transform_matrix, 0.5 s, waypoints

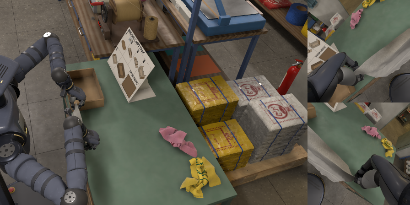R 375 -163 1046, -22 0 -98, 97 13 -22, 0, tips 13 38 125, 17 50 125, 4 43 122, -10 43 56, -22 42 51. L 376 90 1047, -22 1 -98, -96 15 22, 0, tips 15 -37 125, 24 -49 125, 7 -51 127, -10 -43 56, -22 -42 51. Base. Camera 224 -1038 2270, 33 62 -72, 93 -36 11
right matrix: -0.129 0.967 -0.219 0.375 0.991 0.133 0.001 -0.163 0.030 -0.217 -0.976 1.046; gripper: 0.000; thumb: 0.013 0.038 0.125; index: 0.017 0.050 0.125; middle: 0.004 0.043 0.122; ring: -0.010 0.043 0.056; little: -0.022 0.042 0.051
left matrix: -0.145 -0.965 -0.220 0.376 -0.989 0.147 0.006 0.090 0.026 0.218 -0.975 1.047; gripper: 0.000; thumb: 0.015 -0.037 0.125; index: 0.024 -0.049 0.125; middle: 0.007 -0.051 0.127; ring: -0.010 -0.043 0.056; little: -0.022 -0.042 0.051
base: 0.000 0.000 0.000

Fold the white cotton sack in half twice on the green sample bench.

right matrix: -0.127 0.988 -0.089 0.487 0.992 0.128 -0.002 -0.164 0.009 -0.089 -0.996 0.985; thumb: 0.018 0.063 0.115; index: 0.020 0.036 0.120; middle: 0.005 0.039 0.120; little: -0.021 0.041 0.051
left matrix: -0.141 -0.985 -0.096 0.488 -0.990 0.142 0.001 0.090 0.012 0.095 -0.995 0.985; thumb: 0.017 -0.065 0.114; index: 0.020 -0.037 0.120; middle: 0.005 -0.038 0.118
